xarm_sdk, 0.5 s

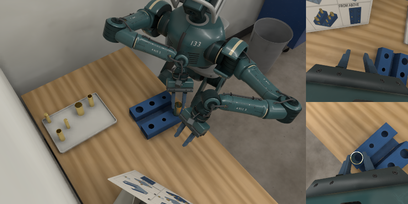R 327 138 103, 39 32 -86, 64 -77 1, 33. L 469 251 136, 49 -13 -86, -26 -97 0, 40. Base. Camera 959 444 1099, -47 -33 -82, -62 78 4
right.set_servo_cartesian([327.1, 137.9, 103.5, 179.4, -30.2, 40.3])
right.set_gripper_position(254)
left.set_servo_cartesian([469.4, 250.7, 135.7, 180.0, -30.4, -15.0])
left.set_gripper_position(309)
base.move(0.0, 0.0, 0.0)

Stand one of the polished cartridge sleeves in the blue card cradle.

right.set_servo_cartesian([327.3, 137.7, 94.6, 179.3, -30.2, 40.4])
right.set_gripper_position(194)
base.move(-0.1, 0.0, 0.0)
